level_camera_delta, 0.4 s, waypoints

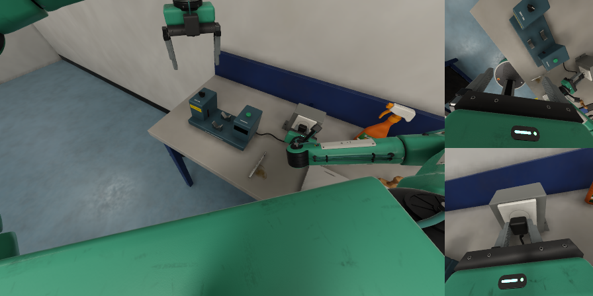R 363 517 451, 45 29 85, 88 2 -47, 36. L -76 217 446, 0 100 0, 98 0 21, 110. Camera 608, 0 83 56, 100 0 0

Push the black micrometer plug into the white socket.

R511500518500500500491 L499500499500500500500
